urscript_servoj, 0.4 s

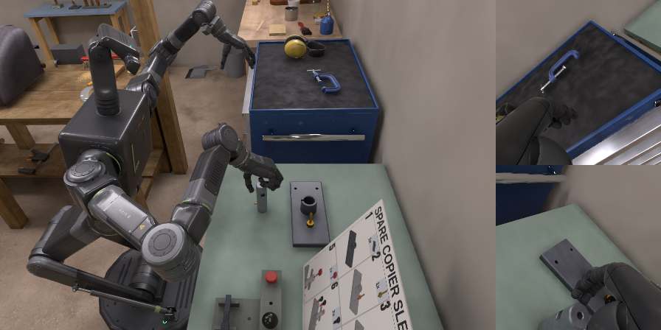R joints 99 43 -75 121 -117 86 -117, 491 -106 918, 0 0 -100, 97 22 0, 47, tips 15 16 125, 23 77 126, 7 77 125, -10 40 66, -21 39 59. L joints 27 92 25 113 94 -93 24, 393 430 1058, 0 0 -100, -100 0 0, 96, tips 15 12 123, 21 -106 124, 4 -106 125, -13 -107 122, -28 -104 102. Torso joints 174. Base. Camera 520 -846 1617, -7 77 -64, 100 4 -6
servoj([1.7327, 0.7431, -1.3106, 2.1066, -2.0349, 1.5015, -2.0376]) # right
rq_move(131) # right
set_thumb([0.015, 0.016, 0.125]) # right
set_index([0.023, 0.077, 0.126]) # right
set_middle([0.007, 0.077, 0.125]) # right
set_ring([-0.010, 0.040, 0.066]) # right
set_little([-0.021, 0.039, 0.059]) # right
servoj([0.4660, 1.6140, 0.4313, 1.9777, 1.6384, -1.6236, 0.4251]) # left
rq_move(0) # left
set_thumb([0.015, 0.012, 0.123]) # left
set_index([0.021, -0.106, 0.124]) # left
set_middle([0.004, -0.106, 0.125]) # left
set_ring([-0.013, -0.107, 0.122]) # left
set_little([-0.028, -0.104, 0.102]) # left
set_torso([0.174])
set_base([0.000, 0.000, 0.0000])

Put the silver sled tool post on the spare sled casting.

servoj([1.7319, 0.7437, -1.3102, 2.1075, -2.0359, 1.5006, -2.0366]) # right
rq_move(164) # right
set_thumb([0.015, 0.022, 0.125]) # right
set_index([0.023, 0.070, 0.126]) # right
set_middle([0.007, 0.071, 0.125]) # right
set_little([-0.021, 0.040, 0.059]) # right
set_base([0.000, 0.000, 0.0002])
